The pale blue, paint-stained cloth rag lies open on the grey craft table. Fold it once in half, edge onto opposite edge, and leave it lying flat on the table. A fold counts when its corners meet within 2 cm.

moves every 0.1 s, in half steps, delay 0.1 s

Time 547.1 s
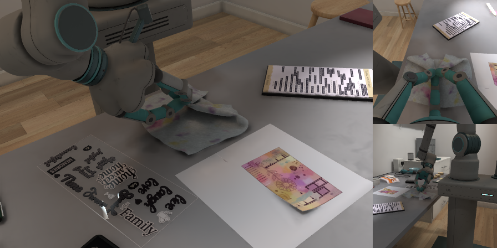C535 R488590401560564548529538412000t500492679i509506679m494504677e457453419

hold
hold
hold
hold
hold
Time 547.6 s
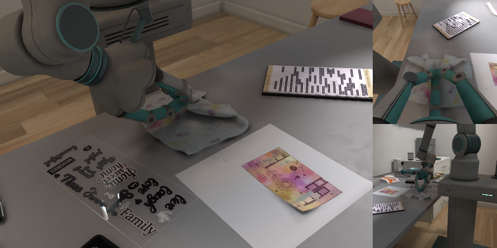C535 R488590401559564548530539413000t500493679i508505679m494504677e457453419

hold
hold
hold
hold
hold
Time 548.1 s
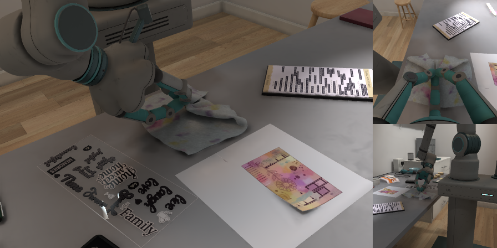C535 R488590401560564548529538412000t500493679i507504679m494504677e457453419

hold
hold
R499492498494506509500m532481470
R499486498487512516500t500523484i472483475m526485478
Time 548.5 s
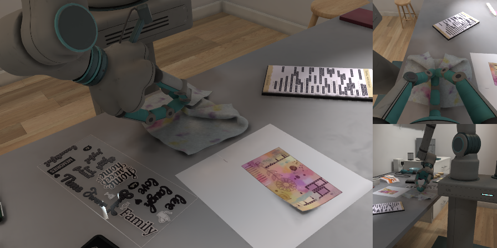C535 R488589401559567546527538411000t500493679i507505679m494504677e457451421

R500488500483508521500t500507494i489493491m509494493
R498492501481502525500t500495499i503501499m496502501
R500494500480500528500t500489500i509505500m490506502
R501498502482500530500t500493500i506504500m493505502
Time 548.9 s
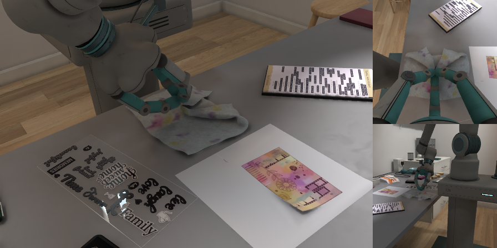C535 R487588400547582533517528406004t500487678i510505678m490506677e460442436

R505502504480500528500t500491501i509505501m491505501e509480569
R506506505480500528500i506504501m494503501
R507510507480500528500t500493501i507504501m493504501
R509514506482500527500t500495500m495503500
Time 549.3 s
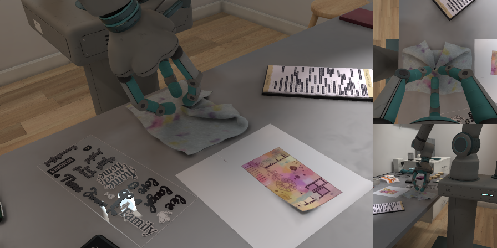C535 R488590401527594520512517402025t500478679i519511679m481511679e461438450

R510514508486500522500t500494500i505503500m495503500
R509512506487500516500i504502500m496502500
R508510504491500508500t500495500i505503500m495503500
R508506504495500503500
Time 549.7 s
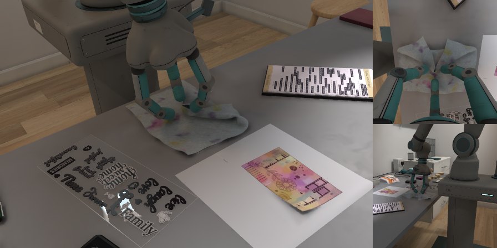C535 R490593402515598511510510401037t500471679i525514679m476514679e462437454

hold
hold
hold
R502502503494500509500t500505500i495497500m504498500
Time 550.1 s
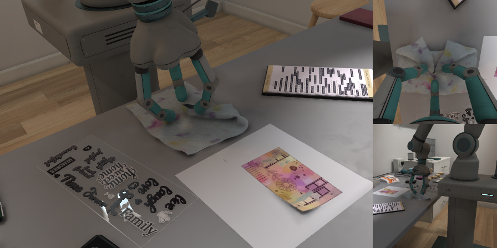C535 R490593402514598510510508401042t500469679i527515679m473515679e462437454

R503504505490500517500
R506504505490500517500t500505500i495497500m504498500
R506504505490500514500t500505500i495497500m504497500
R507502503493500507500t500505500i495497500m504497500
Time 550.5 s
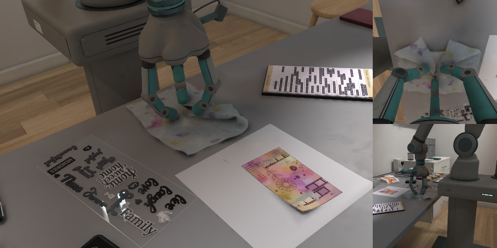C535 R491594403502600503510502400030t500476679i521512679m478513679e463437457

R504500502t500505500i495497500m504497500
R501500502t500505500i495497500m505498500
R501500502t500505500i495497500m505498500
R504500502t500505500i495497500m505498500
